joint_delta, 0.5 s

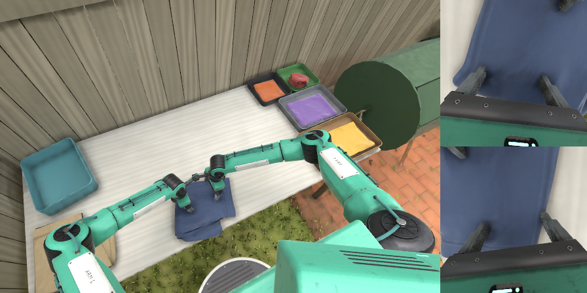R joints 61 24 -98 84 68 -59 -25, 548 -52 24, 0 17 -99, 100 0 0, 96. L joints 67 25 -109 85 73 -52 -24, 547 71 25, 0 -17 -98, -100 1 0, 96. Torso joints 803. Base. Camera 161 115 1067, 47 -25 -85, -44 -90 2

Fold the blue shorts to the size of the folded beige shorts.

R499498497495508502459500 L492508500520471502565499 B500500500
